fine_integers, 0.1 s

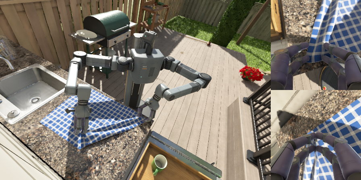R 572 -591 72, 54 -19 -82, -83 -31 -47, 0, tips 22 -7 175, 22 7 176, -22 8 176, -22 -11 177. L 515 -143 30, 27 -50 -82, -88 -47 0, 40, tips 22 30 176, 22 -29 176, -22 -29 175, -22 29 176. Camera 1010 -460 864, -66 28 -69, 26 96 14
57160,-59071,7192,-22521,17197,-8515,0,2205,-653,17536,2211,719,17579,-2211,762,17557,-2211,-1057,17741,51456,-14334,3025,23487,-14022,7288,3964,2215,2956,17568,2211,-2928,17623,-2211,-2885,17547,-2211,2947,17583

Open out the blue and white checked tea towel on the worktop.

57199,-59048,6824,-22546,17192,-8480,4317,2205,-3249,17581,2211,3294,17555,-2211,3530,17581,-2211,-3515,17563,52157,-14546,2806,24684,-12506,7672,3969,2215,2977,17574,2211,-2893,17645,-2211,-3057,17620,-2211,2974,17623
